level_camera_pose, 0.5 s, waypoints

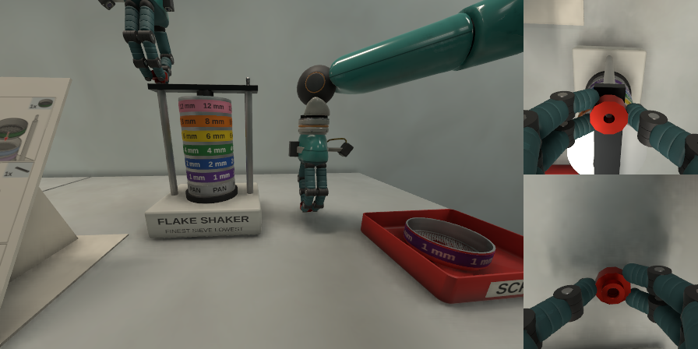R 102 156 364, -1 100 -1, 6 -1 -100, 21, tips 0 -19 145, 12 18 146, -12 19 146. L -196 -102 371, 2 100 1, -5 -1 100, 20, tips 0 19 145, 12 -17 146, -12 -18 146. Base. Head -16 14. Camera 199, 0 25 97, 100 0 0
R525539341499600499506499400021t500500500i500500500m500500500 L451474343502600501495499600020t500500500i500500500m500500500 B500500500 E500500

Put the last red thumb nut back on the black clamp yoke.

R520524334485596476484474405006t500511496i500491497m500490497 L451472343502600501495499600032t500508501i500492500m500493500 E501500
